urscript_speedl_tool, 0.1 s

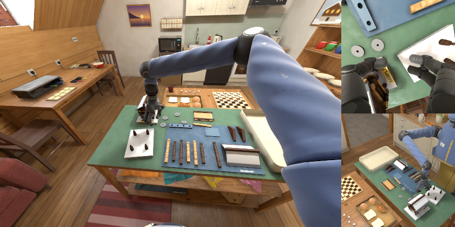R -126 556 573, -4 100 -7, -49 -8 -87, 48, tips 0 -36 159, 15 34 160, -15 34 160. Base. Camera 1478, -1 65 76, 100 2 0

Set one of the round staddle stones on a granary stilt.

speedl(in_tool([0.037, -0.179, 0.090, 0.16, -0.04, 0.45]), a=5)
rq_move(175)
set_thumb([0.000, 0.000, 0.000])
set_index([0.000, 0.000, 0.000])
set_middle([0.000, 0.000, 0.000])
set_base([0.000, 0.000, 0.00])
